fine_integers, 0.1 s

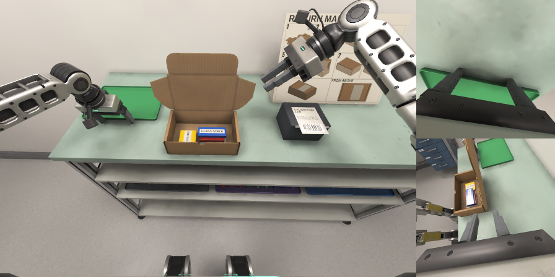R 533 -169 172, 2 71 -71, 100 -3 0, 32. L 540 328 16, 29 -1 -96, 3 100 0, 99. Base. Head 0 52. Camera 115 0 443, 62 0 -78, 0 -100 0
53305,-16861,17199,-17860,-17381,-7387,3200,53977,32817,1560,396,28517,-79,9875,0,0,0,-17,9009

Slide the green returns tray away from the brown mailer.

53307,-16868,17172,-17852,-17374,-7385,3200,57935,32693,1612,386,28457,-56,9875,15,-14,-5,2,9000
